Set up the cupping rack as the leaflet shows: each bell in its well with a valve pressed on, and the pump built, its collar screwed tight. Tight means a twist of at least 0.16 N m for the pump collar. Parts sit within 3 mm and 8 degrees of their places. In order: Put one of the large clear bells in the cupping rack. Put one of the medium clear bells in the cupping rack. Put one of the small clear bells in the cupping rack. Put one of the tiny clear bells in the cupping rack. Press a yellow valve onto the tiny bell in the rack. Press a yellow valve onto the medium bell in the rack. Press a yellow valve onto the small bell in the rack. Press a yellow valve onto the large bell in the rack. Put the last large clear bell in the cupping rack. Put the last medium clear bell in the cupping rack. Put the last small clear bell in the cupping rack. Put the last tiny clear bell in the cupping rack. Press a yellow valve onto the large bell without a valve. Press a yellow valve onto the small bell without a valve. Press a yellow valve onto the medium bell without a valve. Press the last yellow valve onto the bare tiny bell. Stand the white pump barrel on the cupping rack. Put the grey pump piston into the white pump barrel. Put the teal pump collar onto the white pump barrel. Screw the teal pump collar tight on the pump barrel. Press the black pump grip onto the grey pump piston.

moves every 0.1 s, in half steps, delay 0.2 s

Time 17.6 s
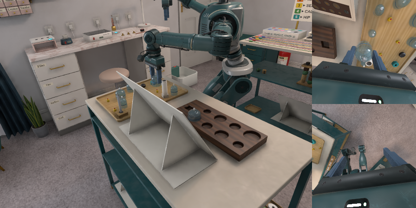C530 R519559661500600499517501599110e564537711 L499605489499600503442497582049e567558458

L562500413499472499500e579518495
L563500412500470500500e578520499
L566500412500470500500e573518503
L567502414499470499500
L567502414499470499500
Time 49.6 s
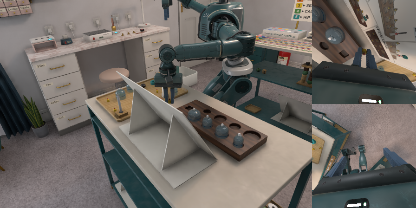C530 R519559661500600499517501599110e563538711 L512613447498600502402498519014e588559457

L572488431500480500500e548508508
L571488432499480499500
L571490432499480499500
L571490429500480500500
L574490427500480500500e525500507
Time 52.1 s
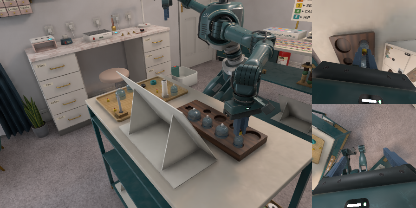C530 R519559661500600499517501599110e563538711 L564618397498600501403498475014e603562459

hold
L499510499
L499516499e499512501
L500522500
L500524500
L500520500
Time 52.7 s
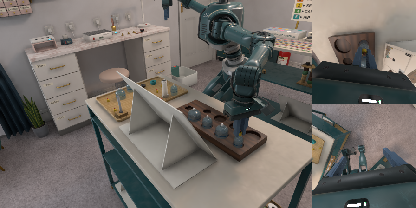C530 R519559661500600499517501599110e563538711 L564620397497600501403498474014e603563459

L500518500
L499512499
L499506499
hold
hold
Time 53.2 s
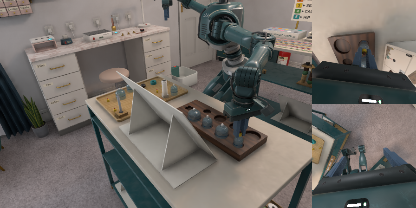C530 R519559661500600499517501599110e563538711 L564620397498600501403498474014e603563459

hold
L499506499500500500521
hold
L499504499
hold
hold
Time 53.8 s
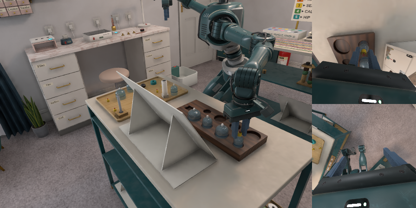C530 R519559661500600499517501599110e563538711 L564620396498600501403498475034e603563459

hold
hold
L500496500
L500478503
L497452506
L486436521
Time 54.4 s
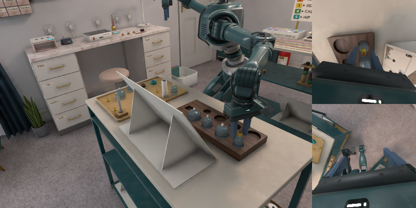C530 R519559661500600499517501599110e563538711 L564616397498600501403498475035e603562459

L466430542e517484504
L452448560500506500500e518492505
L445478573500516500500e517502506
L439500578500522500500e513506505
L434508582501520501500e504506502
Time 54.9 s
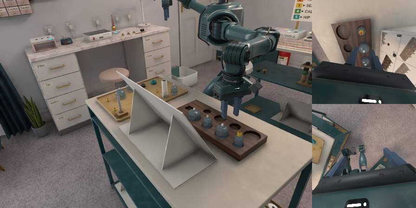C530 R519559661500600499517501599110e563538711 L554604409498600500402498480035e608559460

L433514583503518500500e493506498
L431518585503520500500e485506495
L433518583501520501500e480502494
L436514584500520500500e475504493
L438512584501522499500
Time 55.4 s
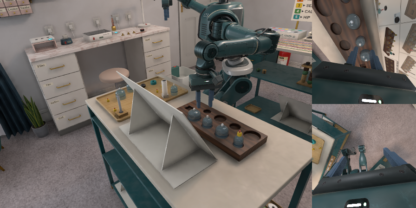C530 R519559661500600499517501599110e563538711 L537607432498600501400498499035e606560460

L438514584503522500500
L437516585501522501500
L434512591500524500500
L432510592500524500500
L433512589501522501500e432502494
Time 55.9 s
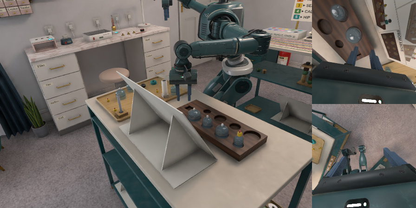C530 R519559661500600499517501599110e563537712 L520611456498600501402498520035e594559457

L434512585501522501500
L433514583500524500500
L436514584500522500500
L438512584501522501500
L438512584501522501500
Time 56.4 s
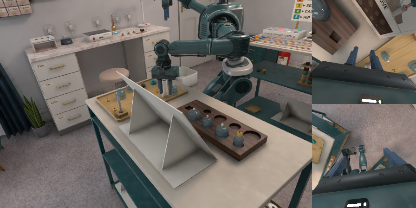C530 R519559661500600499517501599110e563538711 L502614479499600501409498541035e573559457

L440512582500520500500
L437514585500520500500
L435516589501520501500e409498537
L434514588501518501500e410496544
L431510582500516500500e411500551
